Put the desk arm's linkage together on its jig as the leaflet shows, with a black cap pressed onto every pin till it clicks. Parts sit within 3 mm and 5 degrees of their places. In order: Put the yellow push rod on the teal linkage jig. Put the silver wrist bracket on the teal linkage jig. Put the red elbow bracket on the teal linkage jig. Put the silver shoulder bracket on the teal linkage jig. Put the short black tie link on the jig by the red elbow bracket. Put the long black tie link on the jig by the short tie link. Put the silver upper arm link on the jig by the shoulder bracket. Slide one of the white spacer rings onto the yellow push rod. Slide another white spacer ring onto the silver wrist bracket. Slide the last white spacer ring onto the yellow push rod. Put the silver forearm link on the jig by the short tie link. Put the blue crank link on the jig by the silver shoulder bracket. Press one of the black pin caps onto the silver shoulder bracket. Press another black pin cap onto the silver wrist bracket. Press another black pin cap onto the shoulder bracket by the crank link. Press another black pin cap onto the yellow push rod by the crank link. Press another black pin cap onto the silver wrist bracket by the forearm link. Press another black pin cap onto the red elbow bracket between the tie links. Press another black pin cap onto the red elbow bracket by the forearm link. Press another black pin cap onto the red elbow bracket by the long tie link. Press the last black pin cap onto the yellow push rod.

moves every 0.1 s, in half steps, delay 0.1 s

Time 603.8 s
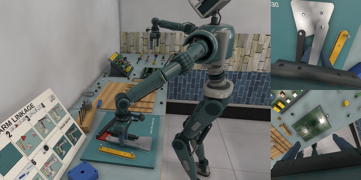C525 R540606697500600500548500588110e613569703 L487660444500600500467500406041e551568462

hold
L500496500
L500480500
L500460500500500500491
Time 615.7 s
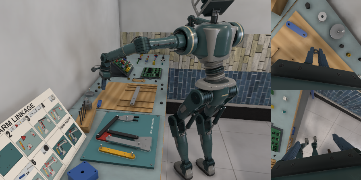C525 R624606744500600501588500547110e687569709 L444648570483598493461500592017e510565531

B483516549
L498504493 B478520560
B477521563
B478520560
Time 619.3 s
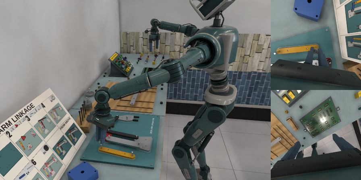C525 R537606677500600501548500588110e610569683 L462651434489598485421500562017e539572448

L498512499
L498514499
L500516500
L500518500
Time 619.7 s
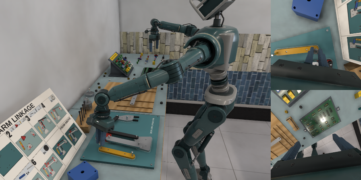C525 R537606677500600501548500588110e610569683 L461653434489598485421500562017e538573449

L500522500
L500524500
L500522500
L500512500
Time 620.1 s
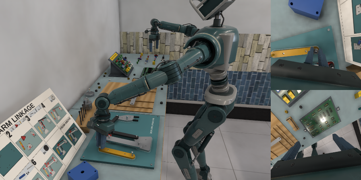C525 R537606677500600501548500588110e610569683 L461658434489598485421500562017e537575450

L500504500
hold
hold
L500502500500500500515
L500502500500500500509
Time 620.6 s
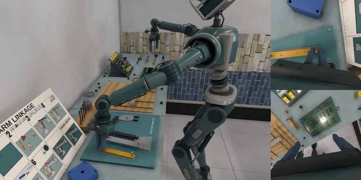C525 R537606677500600500548500588110e610569683 L461659434489598485421500562017e536575450

hold
hold
L500492500
L500472500
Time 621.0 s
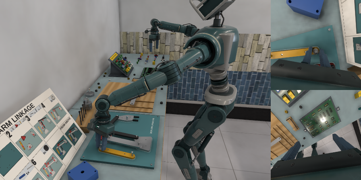C525 R537606677500600501548500588110e610569683 L461659434489598485421500562026e537575450

L506458505
L522456514
L542468525500500500507
L560480536
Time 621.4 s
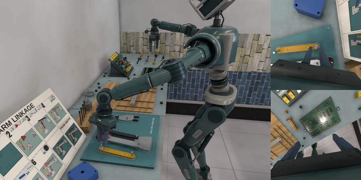C525 R537606677500600500548500588110e610569683 L466650437489598485421500562026e543570445

L565490543
L557494537
L537498524
L517500511
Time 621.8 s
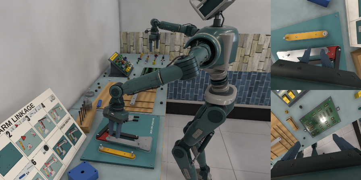C525 R537606677500600500548500588110e610569683 L478649444488598485421500561033e553565440

hold
hold
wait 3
L499502502
hold
